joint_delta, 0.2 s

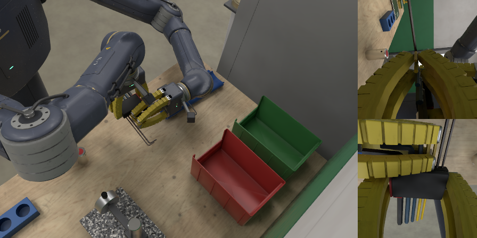R joints 111 14 -108 120 -101 82 -73, 424 9 1071, 0 0 -100, -51 -86 0, 72. L joints 52 30 -62 95 -57 78 -13, 465 -29 1070, -50 -86 0, 0 0 100, 3. Camera 729 -487 1929, -15 51 -85, 93 37 6

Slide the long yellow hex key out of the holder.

R502500501501501501500490 L500500500500500500499497
